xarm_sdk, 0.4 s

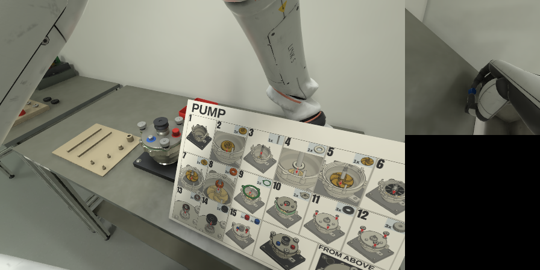R 488 -464 882, -15 -1 -99, -30 -95 5, 5, tips 24 46 154, 26 84 157, 9 62 94, -14 59 84, -30 58 76. Camera 136 -216 1321, 76 17 -63, 18 -98 -5
arm.set_servo_cartesian([487.7, -463.7, 882.4, 177.1, 8.0, -18.0])
arm.set_gripper_position(34)
arm.move_thumb(24.2, 46.3, 154.2)
arm.move_index(25.9, 83.9, 156.6)
arm.move_middle(8.8, 62.2, 94.3)
arm.move_ring(-14.0, 59.5, 83.9)
arm.move_little(-29.9, 57.6, 76.2)

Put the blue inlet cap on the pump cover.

arm.set_servo_cartesian([492.6, -462.3, 889.2, 177.1, 8.0, -18.0])
arm.set_gripper_position(0)
arm.move_thumb(24.2, 48.3, 153.7)
arm.move_index(26.3, 81.0, 155.6)
arm.move_middle(8.8, 62.2, 94.2)
arm.move_ring(-14.1, 59.8, 83.7)
arm.move_little(-29.6, 57.6, 76.2)
